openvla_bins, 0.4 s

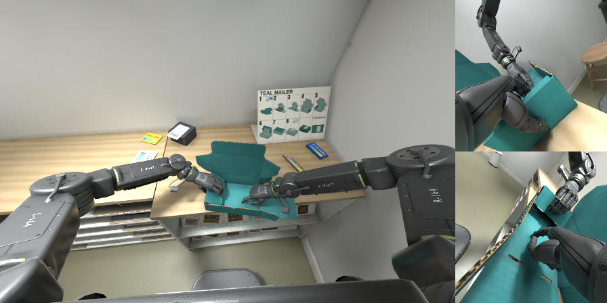R 120 224 665, -3 66 75, -97 -19 13, 0, tips 28 65 79, 24 92 102, 4 33 54, -9 32 49, -18 31 46. L -62 179 653, 30 69 66, -93 4 38, 51, tips 12 -7 105, 18 -71 105, 3 -69 105, -11 -65 102, -23 -67 92. Base. Head -3 48. Camera 1511, 0 -67 -74

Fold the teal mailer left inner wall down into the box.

128 128 128 128 128 128 0 128 128 128 128 128 128 128 128 128 128 128 128 128 128 128 128 129 129 128 128 128 147 129 126 128 128 129 128 128 128 128 128 128 128 128 128 128 128 128 128 128 128
